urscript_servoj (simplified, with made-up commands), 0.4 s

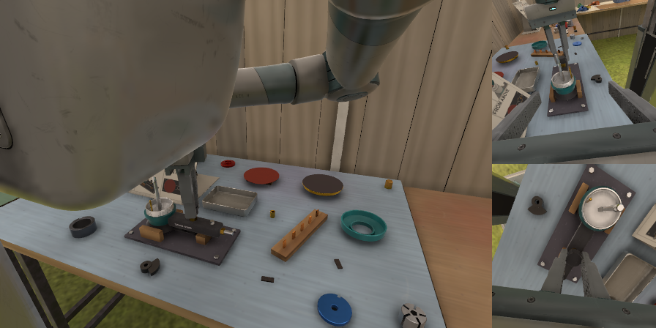R joints 68 0 -106 120 -117 88 11, 308 88 89, 0 -1 -100, 93 37 0, 26. L joints 56 87 -114 115 163 -43 42, 272 307 129, 0 -91 -41, -100 0 0, 128. Torso joints 870. Base. Camera -105 -228 431, 83 36 -42, 38 -92 -2
right: servoj([1.1911, -0.0004, -1.8550, 2.0867, -2.0375, 1.5391, 0.1990])
right: rq_move(204)
left: servoj([0.9739, 1.5178, -1.9900, 1.9986, 2.8532, -0.7533, 0.7319])
left: rq_move(0)
set_torso([0.870])
set_base([0.000, 0.000, 0.0000])

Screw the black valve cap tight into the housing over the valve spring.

right: servoj([1.0571, 0.0322, -1.7352, 2.0871, -2.1046, 1.6843, 0.9076])
right: rq_move(211)
left: servoj([0.9736, 1.5173, -1.9903, 1.9977, 2.8540, -0.7536, 0.7306])
set_base([0.000, 0.000, 0.0002])
